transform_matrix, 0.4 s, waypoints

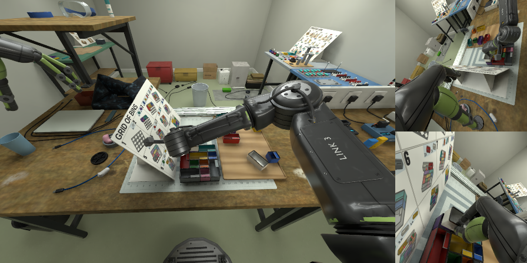R 482 30 87, 16 -9 -98, 98 -12 16, 0, tips 15 39 124, 17 51 125, 7 44 65, -10 42 57, -22 41 52. L 397 337 387, 0 0 -100, -69 72 0, 96, tips 15 12 123, 21 -106 124, 4 -106 125, -13 -107 122, -28 -104 102. Base. Camera 106 0 540, 72 -3 -69, -4 -100 0
right matrix: 0.129 0.979 0.155 0.482 0.989 -0.117 -0.088 0.030 -0.068 0.165 -0.984 0.087; gripper: 0.000; thumb: 0.015 0.039 0.124; index: 0.017 0.051 0.125; middle: 0.007 0.044 0.065; ring: -0.010 0.042 0.057; little: -0.022 0.041 0.052
left matrix: -0.720 -0.694 -0.002 0.397 -0.694 0.720 -0.002 0.337 0.003 0.000 -1.000 0.387; gripper: 0.096; thumb: 0.015 0.012 0.123; index: 0.021 -0.106 0.124; middle: 0.004 -0.106 0.125; ring: -0.013 -0.107 0.122; little: -0.028 -0.104 0.102
base: 0.000 0.000 0.000

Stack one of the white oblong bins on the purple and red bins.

right matrix: 0.128 0.981 0.147 0.483 0.986 -0.110 -0.121 0.032 -0.103 0.160 -0.982 0.083; thumb: 0.016 0.046 0.122; index: 0.018 0.045 0.123; ring: -0.010 0.041 0.058; little: -0.021 0.040 0.053
left matrix: -0.718 -0.696 0.004 0.397 -0.696 0.718 -0.008 0.337 0.003 -0.009 -1.000 0.387
